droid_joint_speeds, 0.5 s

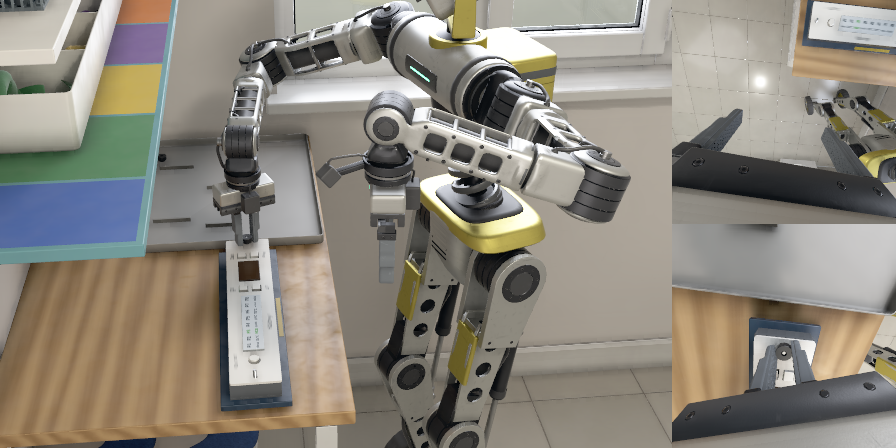R joints 65 40 -86 104 69 -84 152, 406 -148 63, -1 -1 -100, -100 -5 1, 21. L joints 111 80 -90 111 -79 107 -172, 358 380 319, 0 0 -100, -42 -91 0, 110. Torso joints 479. Base. Camera 894 1469 1075, -33 -80 -51, -92 39 -1

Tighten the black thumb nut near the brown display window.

[0.00, -0.01, 0.00, -0.01, 0.01, -0.01, 0.01, 0.67, 0.00, 0.00, 0.00, 0.00, 0.00, 0.00, 0.01, 0.00, 0.000, 0.000, 0.000, 0.000]
